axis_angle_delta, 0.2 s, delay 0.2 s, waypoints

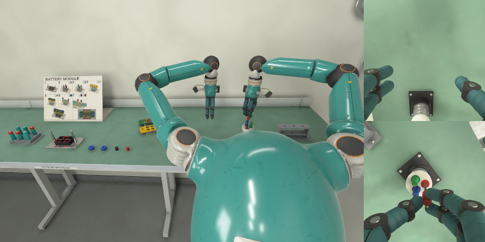R 462 -31 173, -3 3 -100, -85 52 4, 1, tips 0 -10 145, 12 10 146, -12 8 147. L 469 159 177, 0 0 -100, 100 1 0, 85, tips 0 52 146, 12 -50 146, -12 -50 146. Camera -411 143 645, 84 16 -51, 15 -99 -5

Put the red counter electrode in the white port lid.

right position: -0.1 0.2 -1.1; rotation: -0.55 -0.83 -0.01 0.9; gripper: 0.0; thumb: 0.0 0.5 -0.2; index: 0.0 -0.5 -0.2; middle: 0.0 -0.4 -0.2
left position: 0.0 0.0 0.0; gripper: 8.5; thumb: 0.0 0.0 0.0; index: 0.0 0.0 0.0; middle: 0.0 0.0 0.0
